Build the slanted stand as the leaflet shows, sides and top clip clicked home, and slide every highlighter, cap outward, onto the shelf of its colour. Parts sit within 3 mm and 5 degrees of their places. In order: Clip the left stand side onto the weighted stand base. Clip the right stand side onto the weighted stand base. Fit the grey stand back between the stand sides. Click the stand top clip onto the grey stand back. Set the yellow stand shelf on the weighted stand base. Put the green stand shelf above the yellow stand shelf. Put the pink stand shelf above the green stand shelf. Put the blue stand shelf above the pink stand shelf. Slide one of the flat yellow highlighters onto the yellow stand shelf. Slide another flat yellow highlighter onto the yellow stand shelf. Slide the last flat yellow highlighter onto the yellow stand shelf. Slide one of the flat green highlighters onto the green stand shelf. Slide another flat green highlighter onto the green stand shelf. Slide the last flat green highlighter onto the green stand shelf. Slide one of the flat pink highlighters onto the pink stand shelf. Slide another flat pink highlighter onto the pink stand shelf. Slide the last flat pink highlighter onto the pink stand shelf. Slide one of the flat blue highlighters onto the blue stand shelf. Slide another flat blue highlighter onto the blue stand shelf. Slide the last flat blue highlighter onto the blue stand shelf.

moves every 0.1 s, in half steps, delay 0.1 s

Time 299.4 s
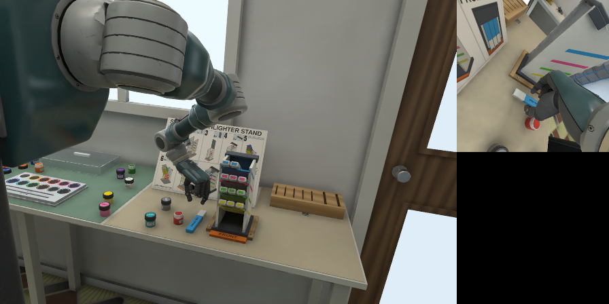C519 R484624476498600493596500472018t515524624i515570626m506544574r490540566l479539560e499530429

R516534507
R505530502
R500528500
R498528499
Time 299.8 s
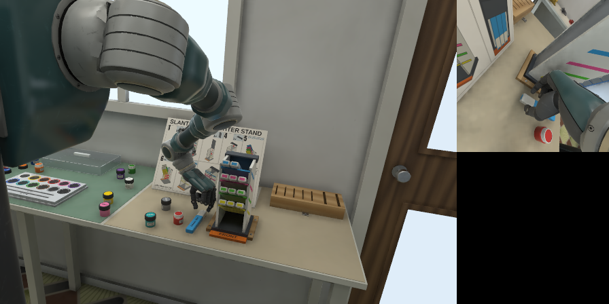C519 R488631477498600493596500473018t515524624i515570626m506544574r490540566l479539560e496535428

R498516499
R499504497
hold
Rt500503500i500496500
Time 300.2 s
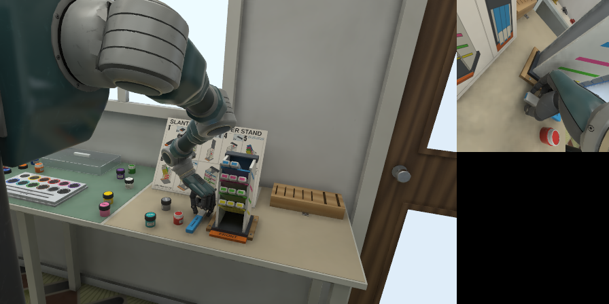C519 R488634477498600493596500473018t515524624i515570626m506544574r490540566l479539560e495537428

Rt500505500i500494500
Ri500493500
Rt500504500i501493500
Rt500502500i500496499
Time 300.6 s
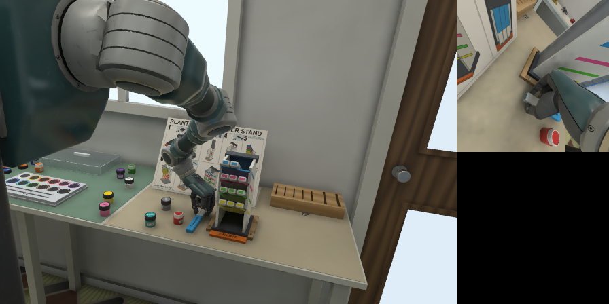C519 R488634477498600493596500473012t515527624i515565626m506544574r490540566l479539560e495537428

Rt501508498i502491497m500500498r500500498l500500498
Rt501514496i502486495m500500497r500500497
Rt502517495i503485495l501500497
Ri502484495m500500497r500500497
